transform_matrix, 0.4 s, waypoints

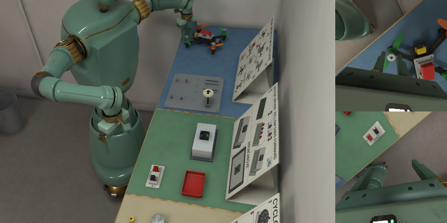R 539 -435 1067, 0 0 -100, 0 -100 0, 110. L 202 490 931, 0 0 -100, 42 91 0, 30. Base. Camera 1234 -983 2006, -46 56 -68, 80 60 -4
right matrix: 1.000 0.000 -0.001 0.539 0.000 -1.000 0.000 -0.435 -0.001 0.000 -1.000 1.067; gripper: 0.110
left matrix: -0.905 0.425 -0.004 0.202 0.425 0.905 -0.002 0.490 0.003 -0.004 -1.000 0.931; gripper: 0.030
base: 0.000 0.000 0.000

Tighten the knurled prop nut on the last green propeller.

right matrix: 1.000 -0.001 -0.001 0.539 -0.001 -1.000 0.001 -0.435 -0.001 -0.001 -1.000 1.066
left matrix: -0.945 0.327 -0.005 0.202 0.327 0.945 -0.003 0.490 0.003 -0.004 -1.000 0.931
